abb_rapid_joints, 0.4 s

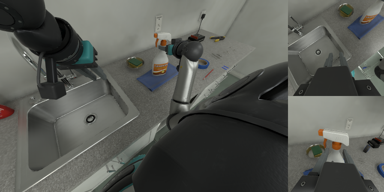R joints 13 8 43 126 -160 76 163, 433 -456 216, 87 -34 -35, -36 -93 1, 46. L joints 103 21 -83 123 81 -84 73, 350 -66 263, 39 -25 -89, -51 -86 1, 22. Torso joints 346. Camera 70 -44 477, 48 -36 -80, -59 -80 0
T_ROB_R: MoveAbsJ [13.3,8.0,43.4,126.3,-159.6,75.8,162.7], vmax, fine, tool0;
T_ROB_R: g_MoveTo 46.2;
T_ROB_L: MoveAbsJ [102.9,21.0,-83.2,122.5,80.6,-83.8,72.8], vmax, fine, tool0;
T_ROB_L: g_MoveTo 21.6;
Set_torso [345.9];

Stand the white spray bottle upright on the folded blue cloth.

T_ROB_R: MoveAbsJ [13.4,5.2,47.2,131.5,-158.3,80.3,159.8], vmax, fine, tool0;
T_ROB_L: MoveAbsJ [102.9,21.0,-83.3,122.6,80.5,-83.8,72.9], vmax, fine, tool0;
Set_torso [346.8];
